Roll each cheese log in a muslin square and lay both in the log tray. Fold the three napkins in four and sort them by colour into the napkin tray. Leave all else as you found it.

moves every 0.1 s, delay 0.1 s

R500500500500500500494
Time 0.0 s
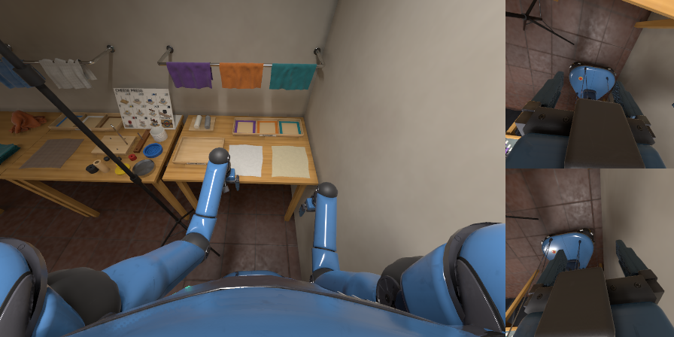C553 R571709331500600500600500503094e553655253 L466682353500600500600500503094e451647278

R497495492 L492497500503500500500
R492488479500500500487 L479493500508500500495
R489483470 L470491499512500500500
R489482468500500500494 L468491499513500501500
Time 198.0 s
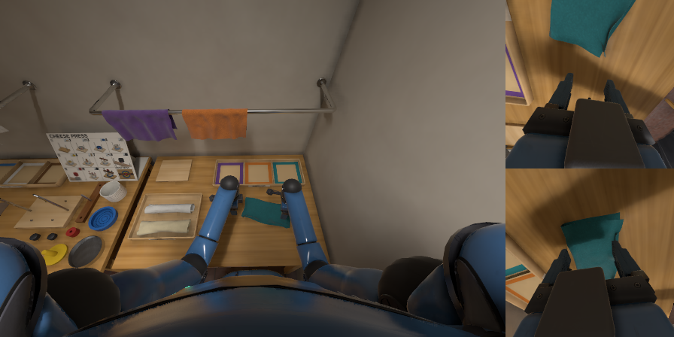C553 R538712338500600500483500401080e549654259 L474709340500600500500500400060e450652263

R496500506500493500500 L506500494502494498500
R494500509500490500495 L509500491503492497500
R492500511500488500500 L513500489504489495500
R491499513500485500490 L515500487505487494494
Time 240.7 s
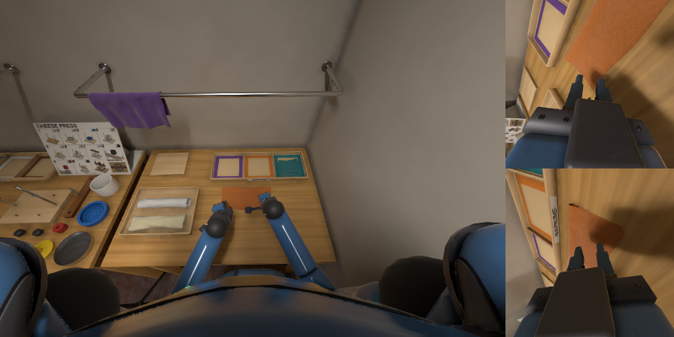C553 R509696347487583554542554427026e551655245 L465695337498574568544561434027e435653223

R487498517494484493505 L510497499499488490505
R487498517494485493500 L511497500499489489500
R488499517493485494503 L512498500499489489503
R488499516493485494500 L512498500499488489500
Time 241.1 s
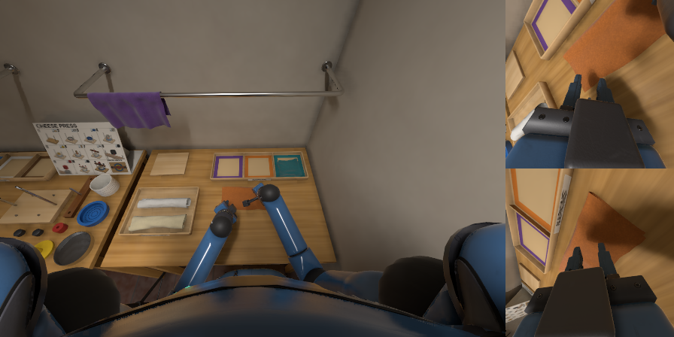C553 R503695354484589542563542435035e545654259 L470694336498575566564552443035e435653226

R488498514494485494500 L512499500498488489500
R489498513494485494500 L511499500498488489500
R490499511493485494505 L511499500499488490505
R491500509493485494500 L511500501499488490500
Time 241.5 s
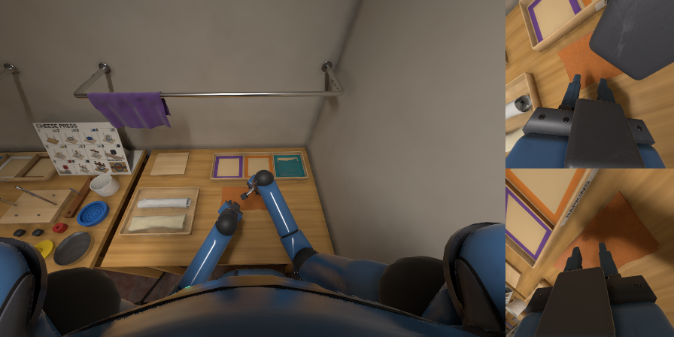C553 R498695360485594529580529448039e539650272 L475693336498576564581539456040e436654230

R491502507494485494503 L511502502499489489503
R491504506494485494500 L511504503499489489500
R492506505494485494503 L512507504499488489503
R492508504493485494500 L513508506499488489500
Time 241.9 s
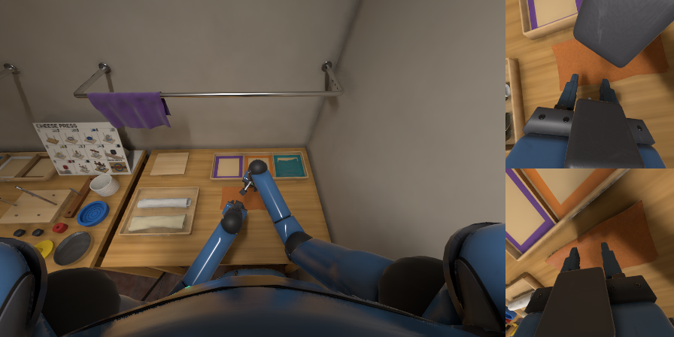C553 R495696363488598518591518463042e535647280 L479694337499577563592526469043e437654232

R492510504493485493500 L513510507499488490500
R492511505494485494500 L513511509499489490500
R493511504495487495504 L512511508499490490504
R495509502496489495500 L511509507499491492500
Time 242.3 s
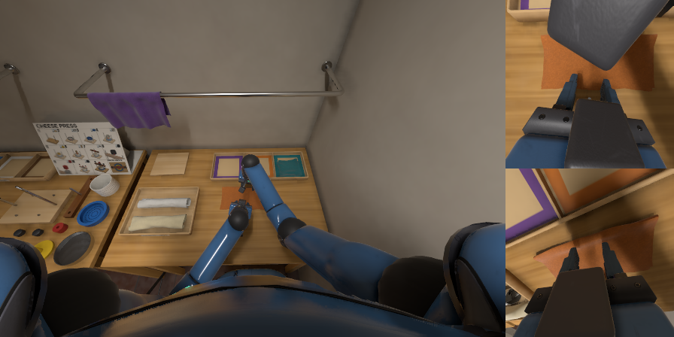C553 R491701365494600506599506485045e529641290 L485699340500578562599510487046e440655238

R496506501497492496500 L508507505499494494500
R497503501498495498500 L505504503500496496500
R499502500499497499500 L502502501500498498500
hold
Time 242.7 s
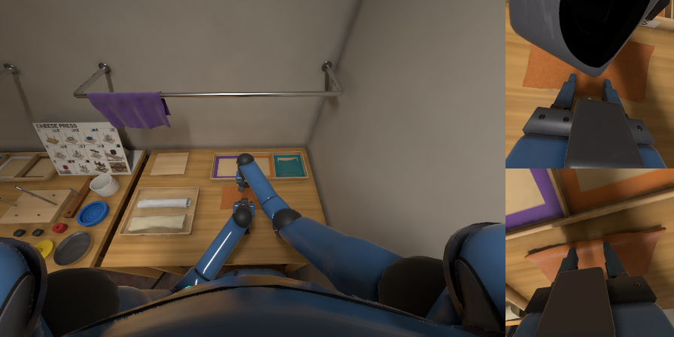C553 R489704366500600500600500498049e525636295 L489702343501579561600500497050e442655241

R500500500
hold
hold
R500506501 L500506501
R500513501 L500511501
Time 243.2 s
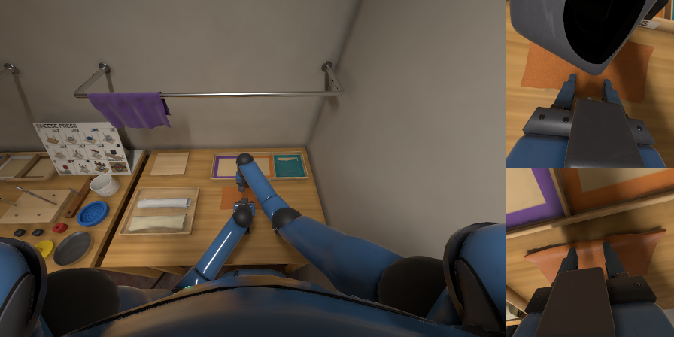C553 R489705366500600500600500498049e525636295 L489703343502579561600500497050e442655241

R500512500 L500511501
R500507500500500500493 L501507500500500500493
R501503500 L501504500
R502502500500500500490 L502502499500500500490
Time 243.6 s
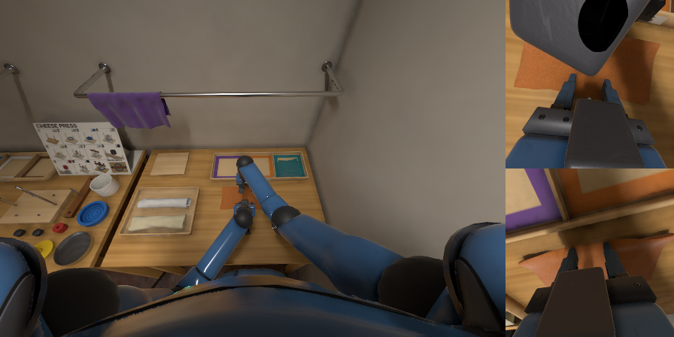C553 R489708367500600500600500498049e525635296 L489706343502579562600500497050e443655242

R503502500500500500490 L503502499499500500490
R504502500500500500490 L504502500499500500490
R505502500 L504502500499500500490
R505502499499500500490 L504502500500500500490
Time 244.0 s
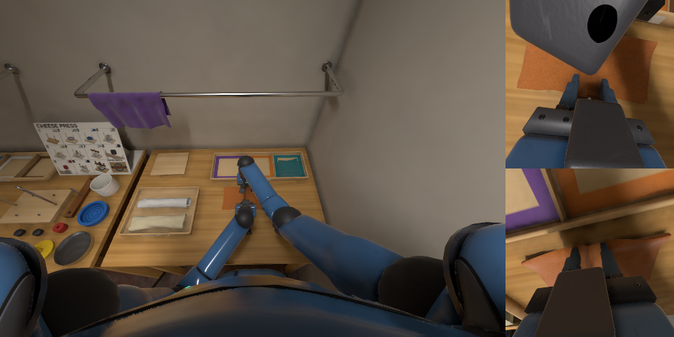C553 R490708367500600500600500498039e526635296 L490706343501579561600500497040e443655243

R505502499 L504503500500500500490
R504502499500500500490 L504503499
R504502499500500500490 L504503499499500500490
R504502500500500500490 L504503499499500500490
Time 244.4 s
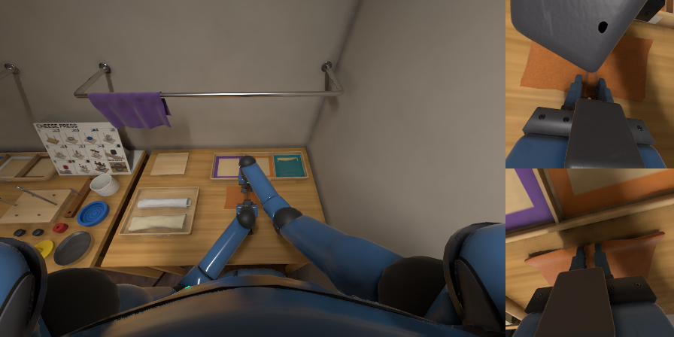C553 R492708367500600500600500498019e527636296 L492706343502579562600500498030e444655243

R505502500 L504503499499500500490
R505503499500500500495 L503503500499500500490
R504502500500500500495 L503503500499500500490
R504502500 L504503499499500500490
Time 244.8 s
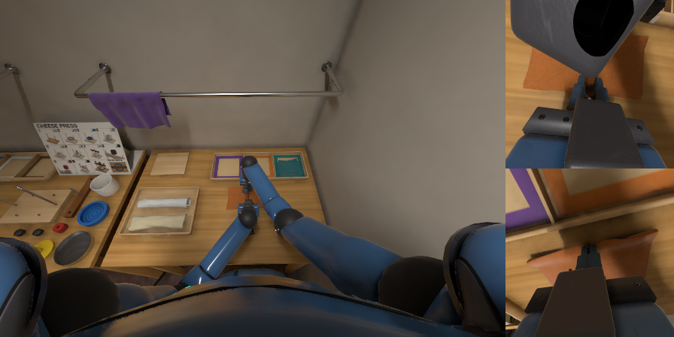C553 R493708367500600500600500498003e527637295 L493706344501579562600500498020e444655244

R505502500 L504503499
R505502500 L504503499
L503503500499500500494
L501503500499500500494
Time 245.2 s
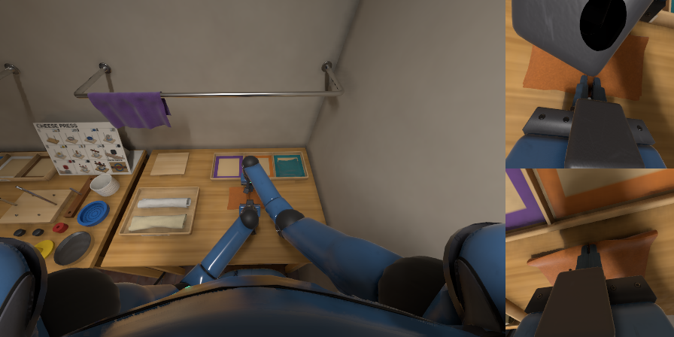C553 R495708367499600500600501498003e528637295 L495706343501579562600500498012e445655245

L500503499499500500494
L500503499499500500495
L500503499499500500495
L500503499500500500495
hold
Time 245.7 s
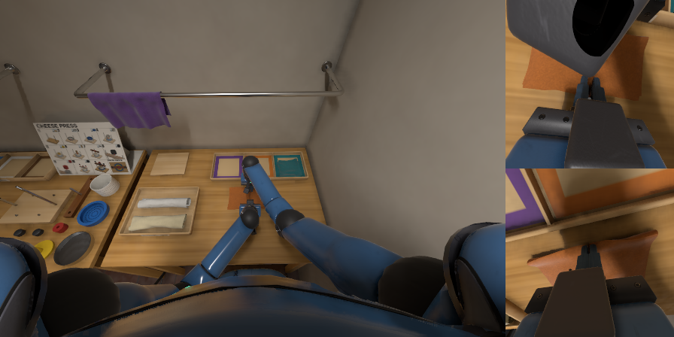C553 R495708367500600500600500498003e528637295 L495706343501579562600500498010e445655245

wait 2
R501501500 L500501500
R501500500
R501499500 L500500500
R501499500 L500499499499500500500
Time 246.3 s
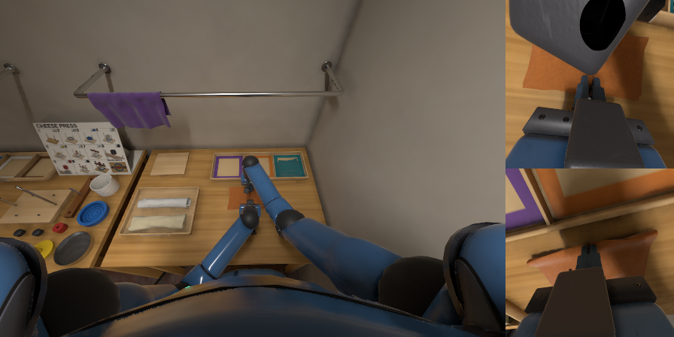C553 R495708366500600500600500498003e528637294 L495706343501579562600500498010e445655244

hold
R500499500 L500499500
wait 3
L499500500500500500515
L498500500500500500512
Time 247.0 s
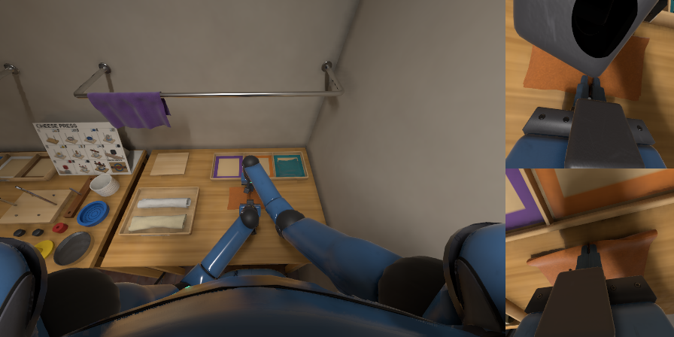C553 R495708366500600500600500498003e528638294 L495706343501579561600500498010e445655244

L497500500
L496499500
L498500500
L499501500
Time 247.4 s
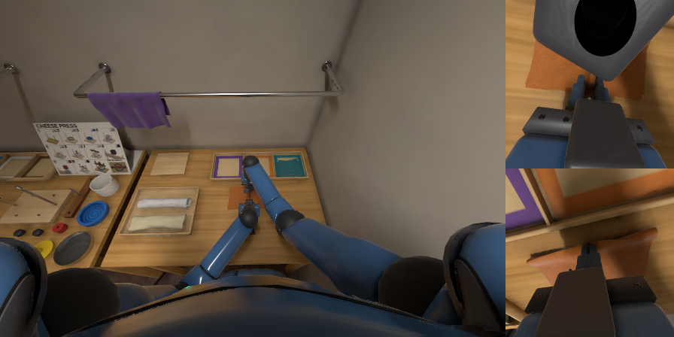C553 R495708366500600500600500498003e528637294 L493706343501579561600500498022e444655244

L500502500
L500503499500500500493
L501503499
L501503499500500500494
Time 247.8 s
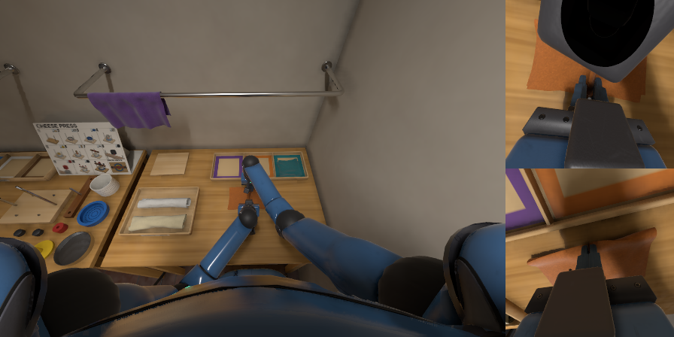C553 R495708366500600500600500498003e528638294 L493706343501579561600500498015e444655244

L502503499
L503503499499500500495
L503503499
L503503500
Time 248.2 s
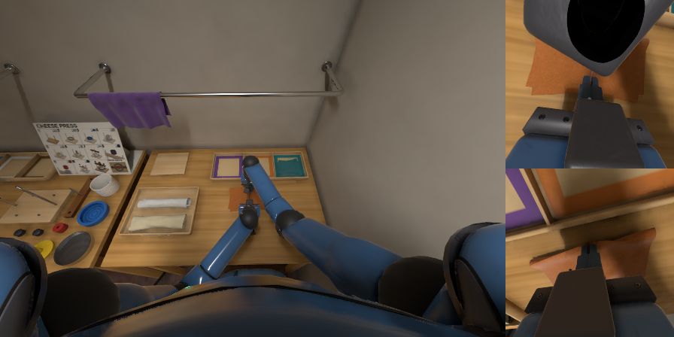C553 R495708366500600500600500498003e528638294 L494706343501579562600500498003e445655244

L503503500
L503503499
L502503499500500500490
hold
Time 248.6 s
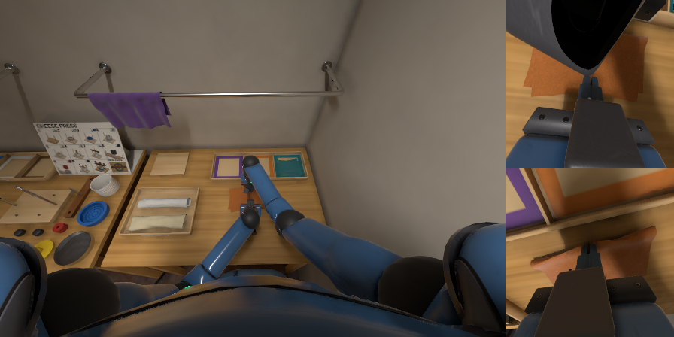C553 R495708366500600500600500498003e528638294 L496706343501579562600500498003e445655245

hold
R500495500 L499496500
R500490500 L498489500
R500485500 L498483500
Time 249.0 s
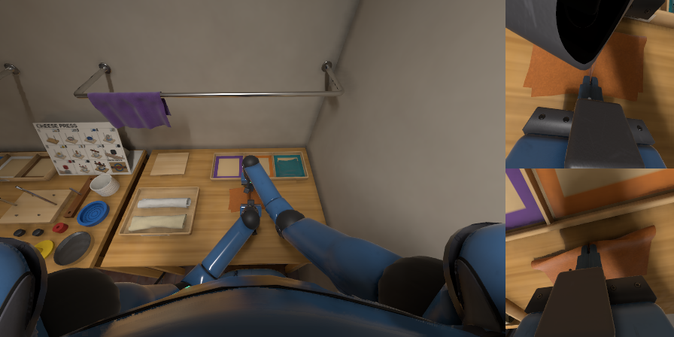C553 R495706366500600500600500498003e529638294 L495705343501579562600500498003e445655244

R500481500 L499480499
R500480500 L500479500
R500481499 L500480500
R500484500 L500483500
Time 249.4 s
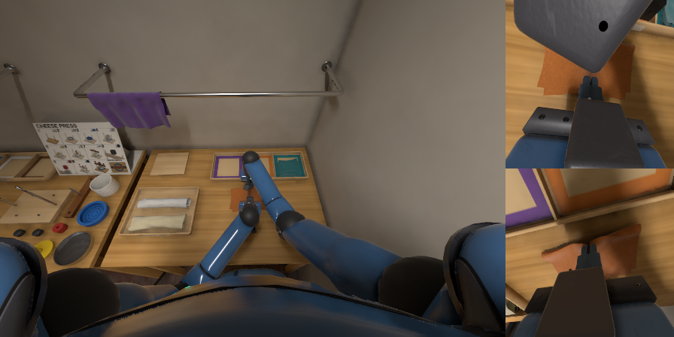C553 R495699366500600500600500498003e529638293 L495696343501579562600500498003e445655244

R500488500 L500488500
R500493500 L500494500
hold
hold
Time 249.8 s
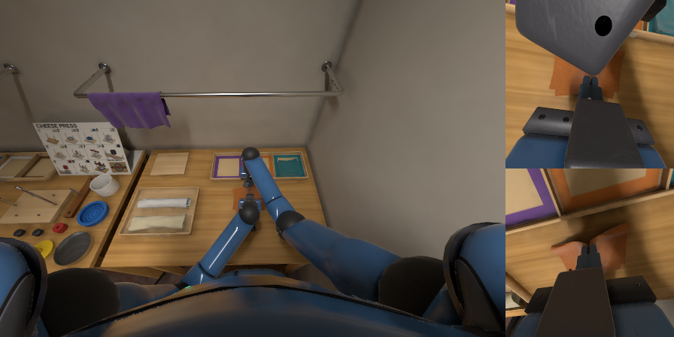C553 R495694366500600500600500498003e529638293 L495692343501579561600500498003e445655244

L500500500
L500499500
R501497500500501500500 L500497500500502500500
R502493500500503501500 L500494501500503501500
R504488501500506502500 L499488501500506502500
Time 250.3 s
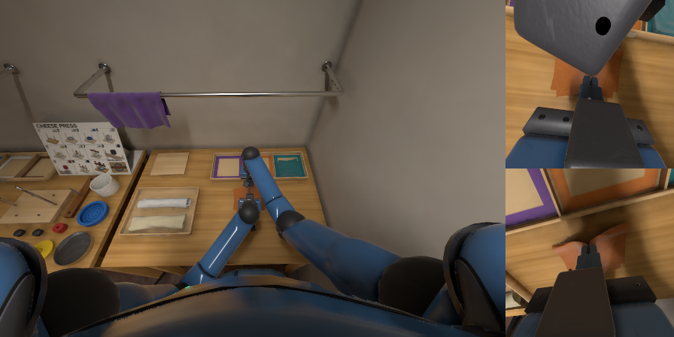C553 R495693366499600500600501496003e529638293 L495691343502579561600501496003e445655244

R506482502500509503500 L499481502500509503500
R508476502500512505500 L499476503500511505500
R509473503501514506500 L498472504501513506500
R510475503501515506500 L498473505502515506500
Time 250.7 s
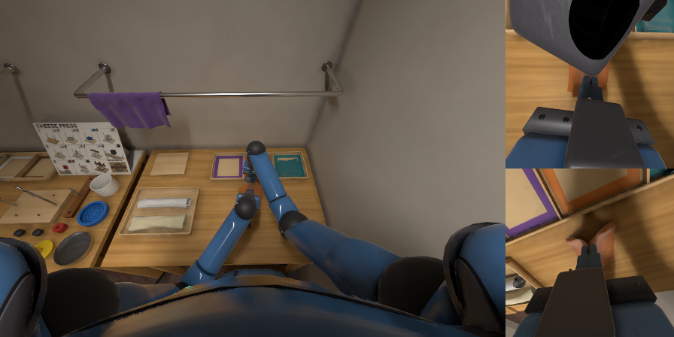C553 R498683367492600502597508479003e532639293 L494681344507579561598507479003e445655245

R510478503501516506500 L498478506502516506500
R509484503502516506500 L498484507502516506500
R509489503503516506500 L499489508502516506500
R509492502503516505500 L498492508503516506500
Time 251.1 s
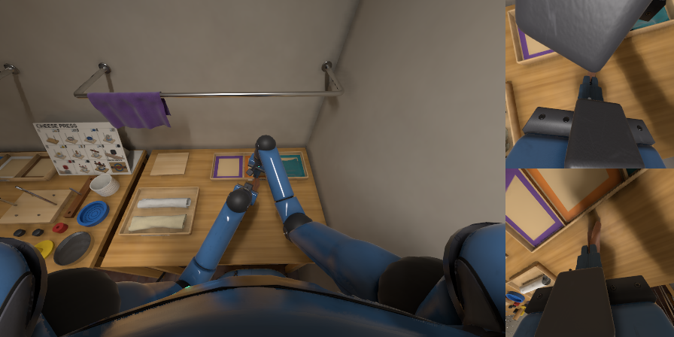C553 R503675369484598508588518457003e536641291 L493673347515578561588517456003e446655247

R509492501503516505500 L498492508504516506500
R508493500503516505500 L498493508504516505500
R509494500503516505500 L498494508504517505500
R509494501504516505500 L498494508504517505500
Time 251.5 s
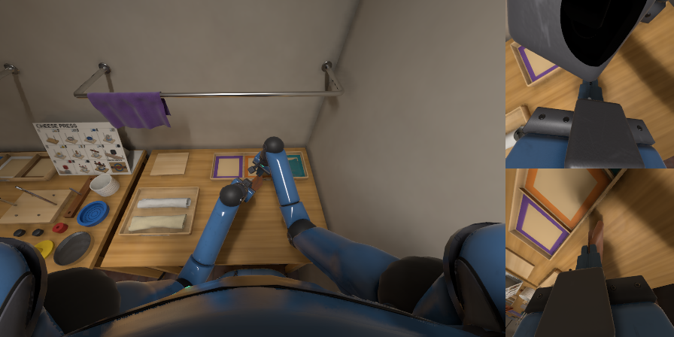C553 R507672369480596517574526438003e539644287 L492670351524576560573527437003e446655248

R508495501505517504500 L499495508504516504500
R508495500505517504500 L499495509504516504500
R508495500505516504500 L499495510505516504500
R507496500505516503500 L500496510505516504500
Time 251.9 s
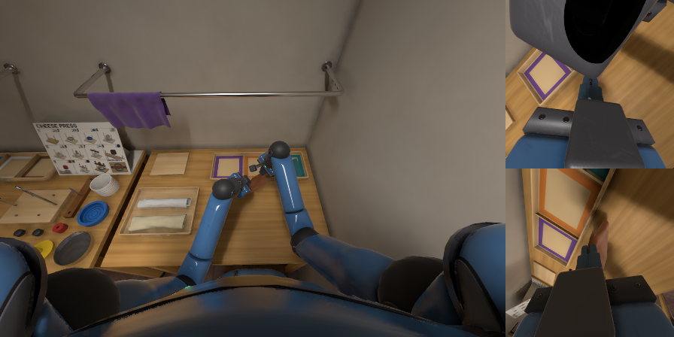C553 R510670369479593529554536424003e541647281 L492668355534574558554535423003e446655251

R507496501505516503500 L500496511506516503500
R507495501506516503500 L500496512506517503500
R506496502506516503500 L501496513506516503500
R506497503507516502500 L502497514507516503500
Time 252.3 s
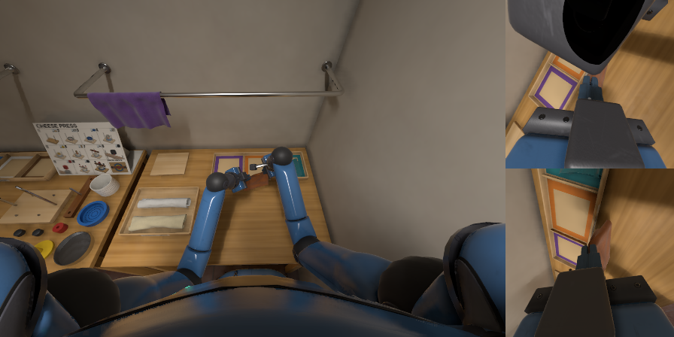C553 R513668370484590541532545416003e542650275 L492667360545571554532544416003e447654256

R506497504508516502500 L502497515507516502500
R507497508509515502500 L503498518508515502500
R507498513509513502500 L504498523510513502500
R507499520509510501500 L505499528509510501500
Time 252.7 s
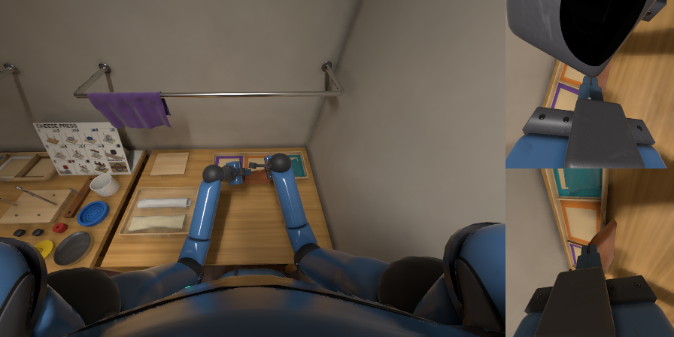C553 R517667374492583555512556418003e543651271 L494666369555566552511556418003e447652264

R507499527508507500500 L506500531507507501500
R506499530506504500500 L505500532506504501500
R505500530504503501500 L503500533505503501500
R504500531504503501500 L502500533504502500500
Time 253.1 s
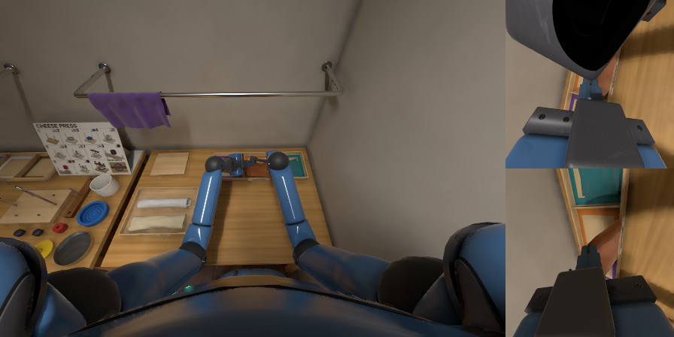C553 R519667384496578562505563422003e542650274 L496666381558562553504563422003e448650272

R503500530504502500500 L502500532504502500500
R503500530504502500500 L502500531504501500500
R502500531504502500500 L501500532503501500500
R502500532504501500500 L501500533503501500500
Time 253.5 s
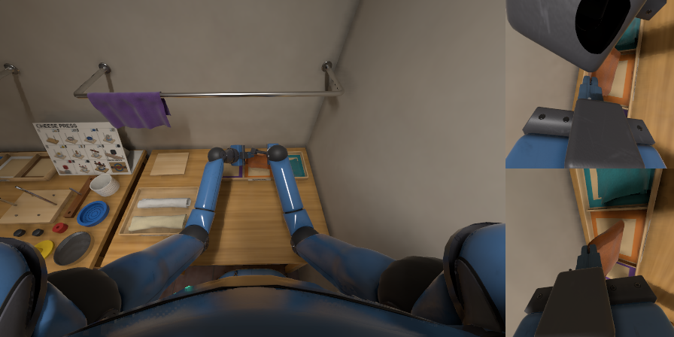C553 R520667400498574567502567426003e540645285 L497666397560559555502567426003e450643287

R502500532504501500500 L501500533504501501500
R501501532505500500500 L501501532505500501500
R500502532506500500500 L500501532506500500500
R499505531506500500500 L500505530506500500500
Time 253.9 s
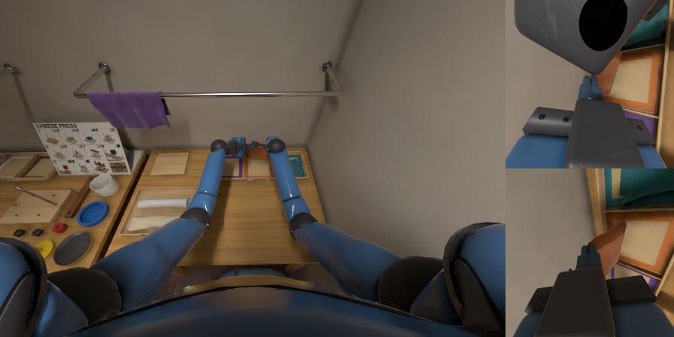C553 R521668414499569573502573431003e539640294 L497667412560555558501572431003e451635298

R499509529506500500500 L500510528506500500500
R499511524505500500500 L499512524505500500500
R499510519504500500500 L498510519505499501500
R500506513504500501500 L499507512
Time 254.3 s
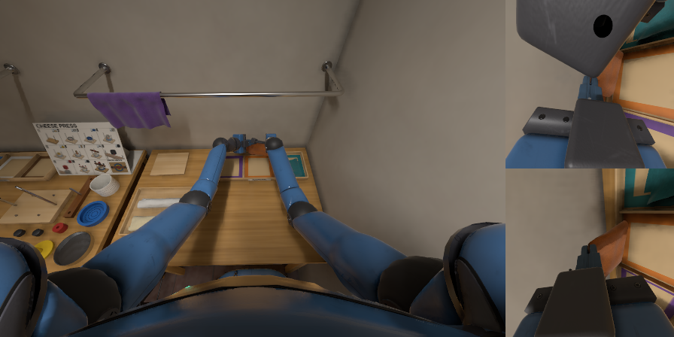C553 R520672424499564577502577436003e538635300 L497671422561551561501577436003e451628307

R500503507 L500504507502500500500
R500503501 L500503502501500500500
R500504499 L500505499
R500509496 L500509497
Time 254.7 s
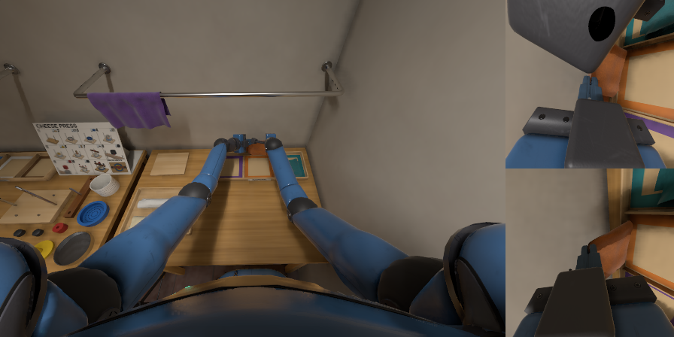C553 R520674427498562579501579438003e538633303 L497674425560549563501578438003e452623311

R500513494 L500511495
R500513488 L500513488
R500510482499500500500 L501511482499500500500
R500506477498500500500 L502507477498500500500
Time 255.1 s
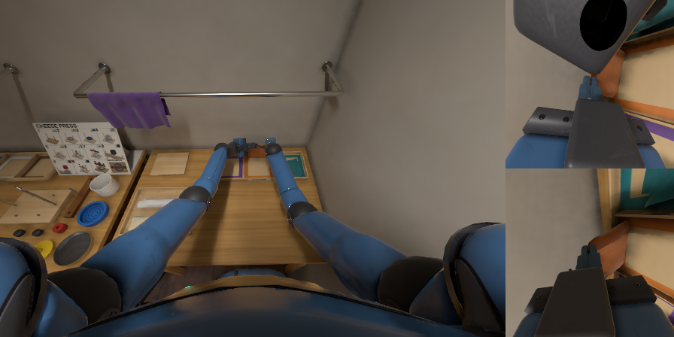C553 R521680422498562578501578438003e539637298 L497679420560550563501578437003e452628306

R500503475498500500500 L501503475498500500500
R501504475497500499500 L500503474497500500500
R501505476496500499500 L501504475496500499500
R501506477496500500500 L501505476496500499500
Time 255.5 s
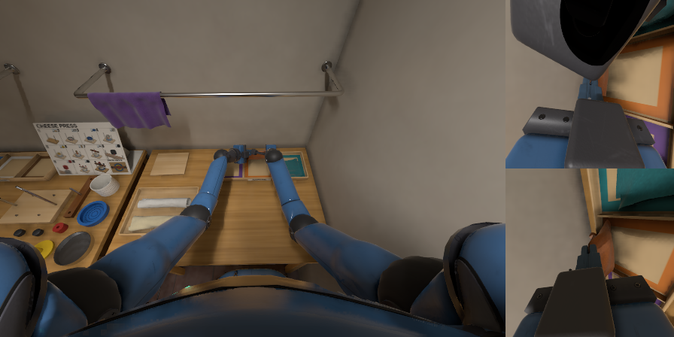C553 R521682412499566575502575434003e540643290 L497681409560553560501575434003e451638296

R500508477495500500500 L501507477496500500500
R500511477495500500500 L501510477495501500500
R501513478495500500500 L501512478495501500500
R501517480494500500500 L501516482494500500500
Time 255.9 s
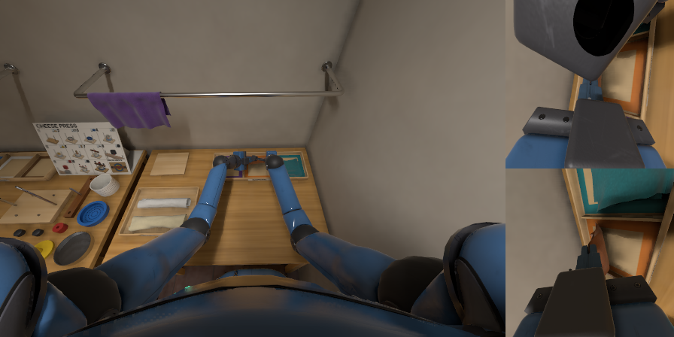C553 R521686402498571570502570429003e541647283 L498685399560557556501570429003e450643287

R500519483494500500500 L501519484494500500500
R500520486493500500500 L500521486493500500500
R500521487493500500500 L500521487493500500500
R500519489493500500500 L500518490494500500500
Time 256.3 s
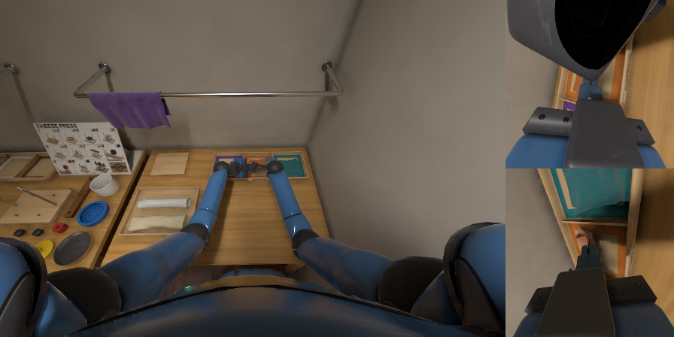C553 R521694396498577564502564423003e542647280 L498693393560562551501563423003e450644285

R500515491494500500500 L500515492494500500500
R500509494496500500500 L500509495496500500500
R500506496 L500505497497500500500
R500503498499500500500 L500502498
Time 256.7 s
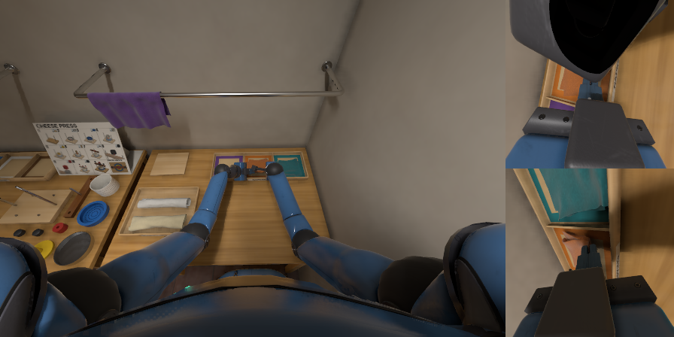C553 R521700392498582558502558418003e542647280 L498699390560565546501557418003e450644286

hold
R500499500
L500500500
R500499500500500500506 L500500500500500500514
L500500500500500500507
hold
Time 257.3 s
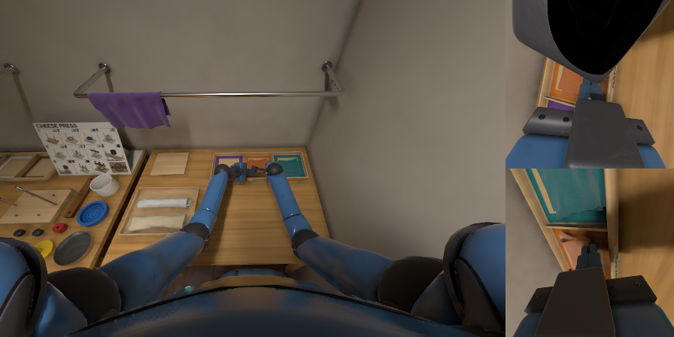C553 R521700392498582557502557418003e542647281 L498699390560565546501557418003e450644286

R500500500
hold
hold
R500499500500500500509 L500499500500500500509
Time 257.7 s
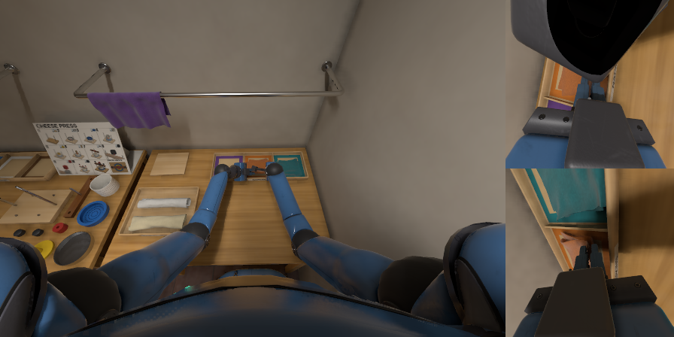C553 R521700392498582557502557418009e542647281 L498699390560566546501557418009e450644286

R500497503 L500497503
R500495505 L499495505
R501494502 L497495502
R500491497 L495495497
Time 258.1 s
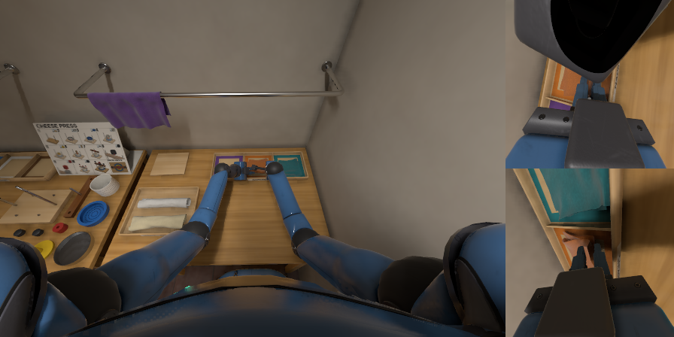C553 R521699393498582557502557418018e541647282 L498698391560565546501557418018e450643287

R500485490501500500500 L491491493
R500478485503499500503 L488486490501500500500
R500474482507496501500 L486480486505498503500
R499472482510494502506 L484477483508495506504
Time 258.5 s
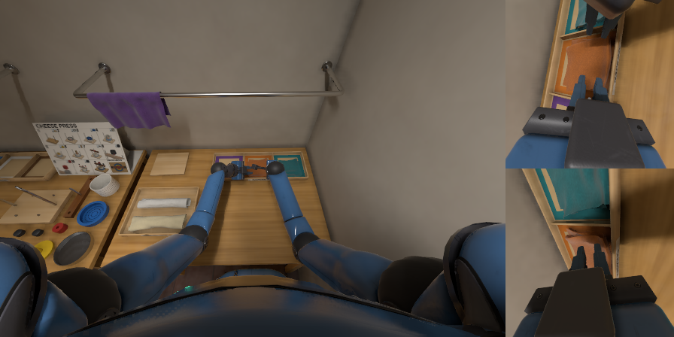C553 R521692388497580560503560420018e543650274 L493693388559565547501558419018e448647279

R499472481512493502500 L484475482510493507500
R497472481513492502503 L483475483510493508506
R495472481513492502500 L482477484510493508500
R492472482513493502500 L481479484510493508506
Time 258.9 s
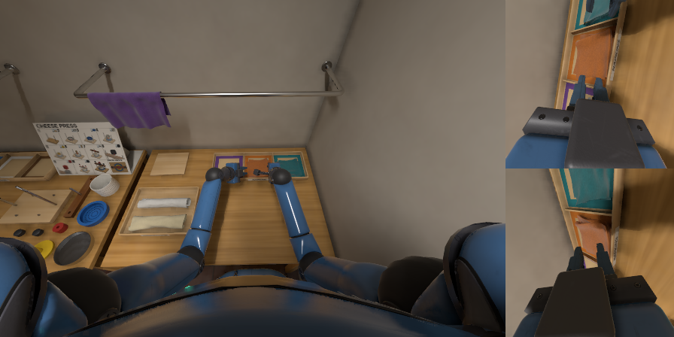C553 R520679380488568573509574433027e547654260 L485682381546563562501569428024e446653264

R489473482513493502500 L480480483510493508500
R487474481512493503504 L479479483510494508500
R486476482511493502500 L478480482510494507500
R486479484510494502500 L477481482510493507504
